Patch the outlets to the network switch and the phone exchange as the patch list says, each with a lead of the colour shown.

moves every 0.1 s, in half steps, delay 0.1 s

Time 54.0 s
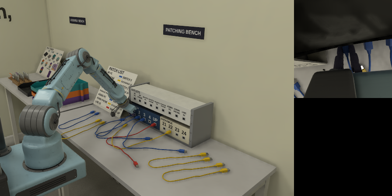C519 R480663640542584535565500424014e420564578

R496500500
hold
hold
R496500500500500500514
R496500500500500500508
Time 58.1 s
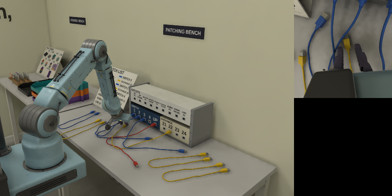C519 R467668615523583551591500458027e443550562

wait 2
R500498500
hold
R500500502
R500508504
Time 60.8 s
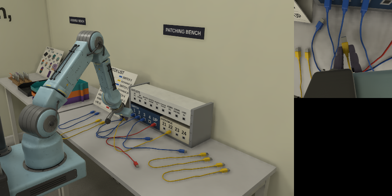C519 R473652611530583547584500446014e435537555

R541432547500534500500
R543438547500532500500
R539456545500526500500
R533482538
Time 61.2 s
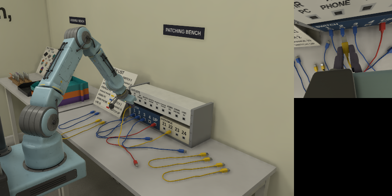C519 R482638621540583538568500427014e423538561

R524502524500504498500
R515504513
hold
hold
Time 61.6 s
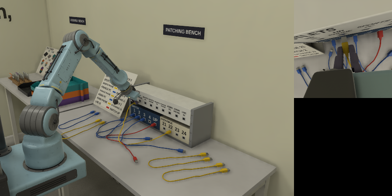C519 R486637626542583536566500424014e423541563

hold
R498496502
R498494502
R498494502
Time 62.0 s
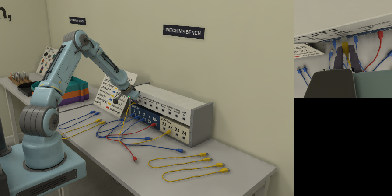C519 R486637626542583537566500424014e422540563

R500496504
R504498506
R509500507
R513500511
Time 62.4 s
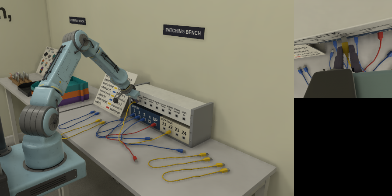C519 R487636627542583536566500424014e423541564

R515498517
R513496517
R513496515
R511496513
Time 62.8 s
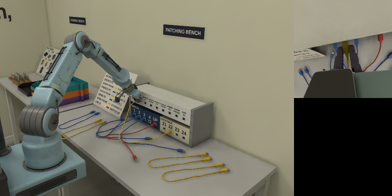C519 R489636629542584535565500424014e424543565

hold
R500496506
R496496500
R494496498
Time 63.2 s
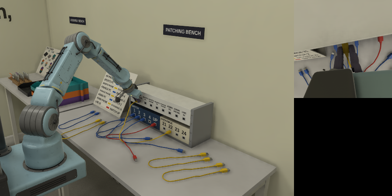C519 R489636629542583536565500424014e424543564

hold
hold
R494496498500500500515
R494496498500500500508
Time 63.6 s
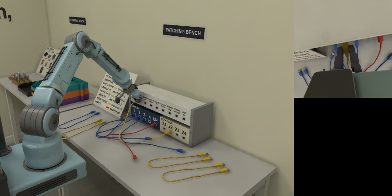C519 R489636629542583536566500424017e424542564

hold
hold
R498500500
R496498502
